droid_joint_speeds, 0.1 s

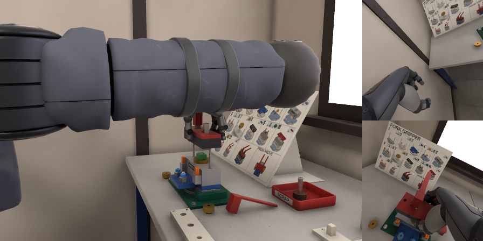R joints 91 35 -85 108 53 -93 111, 582 -110 154, 15 22 -96, 83 -56 0, 44, tips 15 18 124, 21 76 125, 4 77 125, -12 77 121, -28 89 109. L joints 46 66 -23 117 65 -88 29, 510 341 172, 0 0 -100, -100 9 0, 24, tips 15 -20 124, 15 -74 126, 6 -43 74, -10 -40 66, -22 -39 59. Torso joints 582. Base. Camera -73 -542 308, 79 60 -15, 60 -80 0

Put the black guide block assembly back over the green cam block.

[-0.08, 0.01, -0.04, 0.01, -0.09, 0.05, 0.03, 0.70, 0.000, 0.000, 0.000, 0.000, 0.000, 0.000, 0.000, 0.000, 0.000, 0.000, 0.000, 0.000, 0.000, 0.000, 0.000, 0.00, 0.00, 0.00, 0.00, 0.00, 0.00, 0.00, 0.75, 0.000, 0.000, 0.000, 0.000, 0.000, 0.000, 0.000, 0.000, 0.000, 0.000, 0.000, 0.000, 0.000, 0.000, 0.000, 0.000, 0.000, 0.000, 0.00]
